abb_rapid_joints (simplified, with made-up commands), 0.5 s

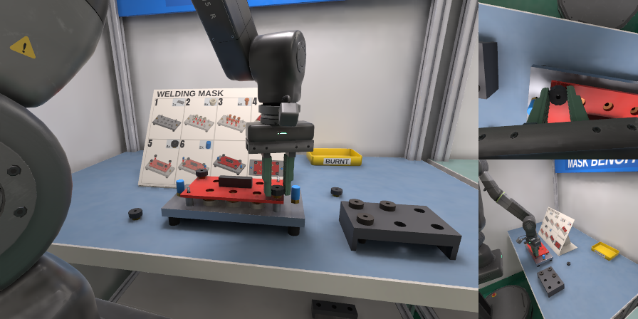R joints 14 31 107 0 42 145, 416 -157 86, 0 0 -100, -36 93 0, 25. Torso joints 477. Base. Camera -9 -212 265, 92 28 -28, 28 -96 -2
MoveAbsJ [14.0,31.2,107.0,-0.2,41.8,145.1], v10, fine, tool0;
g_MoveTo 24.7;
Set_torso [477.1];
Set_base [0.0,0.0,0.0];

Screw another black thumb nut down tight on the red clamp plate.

MoveAbsJ [14.0,31.2,107.0,-0.2,41.8,156.5], v10, fine, tool0;
g_MoveTo 34.7;
Set_base [-0.2,0.2,0.0];
